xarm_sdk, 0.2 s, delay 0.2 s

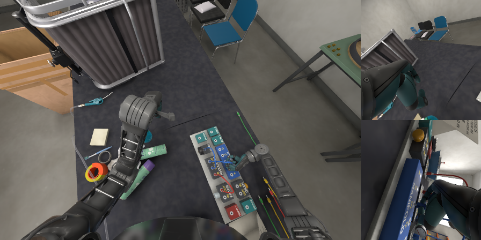R 249 -290 67, 28 80 -52, -94 33 0, 1, tips 17 35 106, 18 58 108, 6 45 63, -11 43 56. L 450 91 419, 0 0 -100, -100 0 0, 11, tips 18 -28 106, 18 -65 107, 6 -43 75, -10 -41 66. Base. Head 0 69. Camera 216 0 895, 36 0 -93, 0 -100 0
right.set_servo_cartesian([249.5, -289.9, 66.7, 179.7, 58.4, -109.4])
right.set_gripper_position(12)
right.move_thumb(17.5, 35.1, 105.6)
right.move_index(18.3, 58.2, 108.0)
right.move_middle(6.4, 44.5, 62.8)
right.move_ring(-10.7, 42.9, 55.9)
left.set_servo_cartesian([450.5, 91.2, 419.0, 180.0, 0.0, -90.0])
left.set_gripper_position(96)
left.move_thumb(17.5, -28.4, 106.3)
left.move_index(17.6, -65.4, 107.4)
left.move_middle(6.2, -43.1, 74.6)
left.move_ring(-10.1, -40.8, 65.8)
base.move(0.0, 0.0, 0.0)
head.move(0.0, 68.7)

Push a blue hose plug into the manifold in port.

right.set_servo_cartesian([250.6, -292.1, 65.0, 180.0, 57.9, -109.6])
right.set_gripper_position(0)
right.move_thumb(19.6, 52.0, 96.3)
right.move_index(22.3, 41.0, 97.1)
right.move_middle(6.4, 44.6, 62.7)
right.move_ring(-10.2, 42.5, 56.3)
left.set_servo_cartesian([450.4, 90.8, 419.1, 180.0, 0.0, -90.0])
left.set_gripper_position(100)
left.move_thumb(17.2, -27.8, 106.4)
left.move_index(17.6, -65.4, 107.3)
left.move_middle(6.2, -43.2, 74.7)
left.move_ring(-10.1, -40.8, 65.9)
